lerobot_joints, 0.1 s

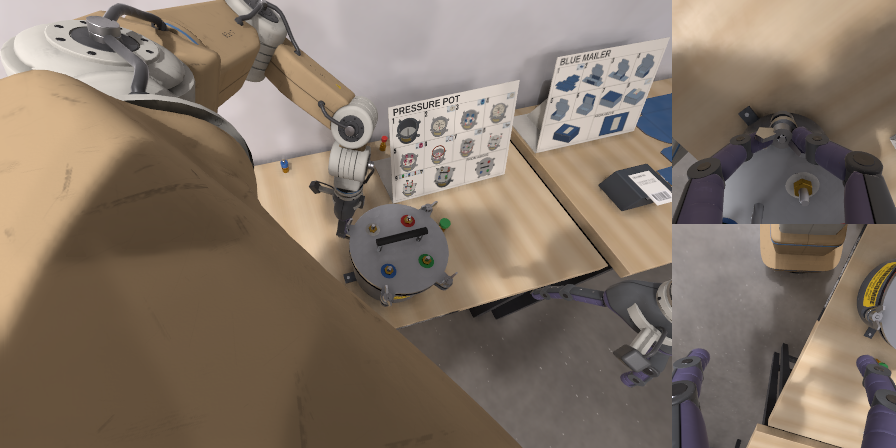R joints 92 5 -97 81 -83 3 76, 399 -93 342, 0 0 -100, 0 100 0, 126, tips 0 -74 146, 0 74 147. L joints 66 52 -106 106 -59 -24 -3, 281 339 166, 0 0 -100, 80 60 0, 15, tips 0 15 146, 0 -17 146. Torso joints 728. Base. Head 55 60. Camera 54 57 800, 28 41 -87, 82 -57 0
{"right_j1.pos": 92.5, "right_j2.pos": 4.9, "right_j3.pos": -97.3, "right_j4.pos": 80.6, "right_j5.pos": -83.4, "right_j6.pos": 3.5, "right_j7.pos": 75.7, "right_grip.pos": 100, "right_thumb_x.pos": 0.0, "right_thumb_y.pos": -74.4, "right_thumb_z.pos": 146.1, "right_index_x.pos": 0.0, "right_index_y.pos": 73.6, "right_index_z.pos": 146.7, "left_j1.pos": 65.8, "left_j2.pos": 52.3, "left_j3.pos": -105.9, "left_j4.pos": 106.3, "left_j5.pos": -59.3, "left_j6.pos": -23.7, "left_j7.pos": -3.4, "left_grip.pos": 12, "left_thumb_x.pos": 0.0, "left_thumb_y.pos": 14.8, "left_thumb_z.pos": 145.6, "left_index_x.pos": 0.0, "left_index_y.pos": -16.9, "left_index_z.pos": 145.6, "t1.pos": 727.6, "forward.pos": 0.0, "left.pos": 0.0, "turn_left.pos": 0.0, "pan.pos": 55.0, "tilt.pos": 59.9}

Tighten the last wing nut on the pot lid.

{"right_j1.pos": 92.6, "right_j2.pos": 5.0, "right_j3.pos": -97.2, "right_j4.pos": 80.7, "right_j5.pos": -83.5, "right_j6.pos": 3.6, "right_j7.pos": 75.8, "right_grip.pos": 100, "right_thumb_x.pos": 0.0, "right_thumb_y.pos": -74.4, "right_thumb_z.pos": 146.1, "right_index_x.pos": 0.0, "right_index_y.pos": 73.6, "right_index_z.pos": 146.8, "left_j1.pos": 66.2, "left_j2.pos": 52.2, "left_j3.pos": -106.4, "left_j4.pos": 106.4, "left_j5.pos": -59.2, "left_j6.pos": -23.5, "left_j7.pos": -8.2, "left_grip.pos": 0, "left_thumb_x.pos": 0.0, "left_thumb_y.pos": 2.3, "left_thumb_z.pos": 140.7, "left_index_x.pos": 0.0, "left_index_y.pos": 0.1, "left_index_z.pos": 139.2, "t1.pos": 727.4, "forward.pos": -0.1, "left.pos": -0.1, "turn_left.pos": 0.0, "pan.pos": 54.9, "tilt.pos": 59.9}
